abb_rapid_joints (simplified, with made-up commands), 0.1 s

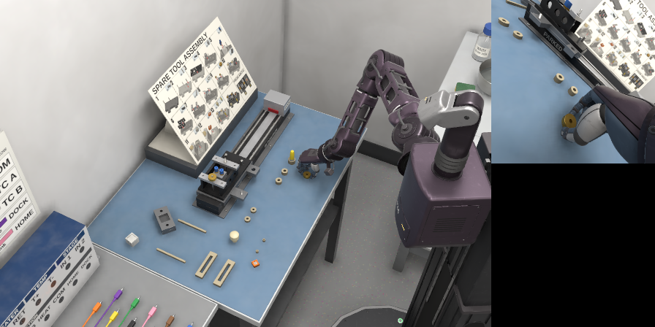R joints 51 89 -114 118 -9 -47 123, 292 -413 863, 3 -1 -100, 87 -50 3, 11, tips 12 22 104, 13 54 105, 6 36 62, -8 34 55, -18 33 49. Torso joints 771. Base. Camera 513 865 2391, -1 -66 -75, -100 4 -2
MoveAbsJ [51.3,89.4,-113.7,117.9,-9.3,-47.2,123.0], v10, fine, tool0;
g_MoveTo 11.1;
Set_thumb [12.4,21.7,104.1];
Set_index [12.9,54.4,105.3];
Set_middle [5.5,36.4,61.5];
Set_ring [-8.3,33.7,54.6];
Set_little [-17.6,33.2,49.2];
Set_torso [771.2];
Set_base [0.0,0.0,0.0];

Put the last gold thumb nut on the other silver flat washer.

g_MoveTo 0.0;
Set_thumb [13.2,30.4,102.3];
Set_index [13.6,46.1,102.6];
Set_middle [5.5,36.4,59.1];
Set_ring [-8.3,33.7,52.6];
Set_little [-17.6,33.2,47.6];
Set_base [0.1,0.0,0.0];
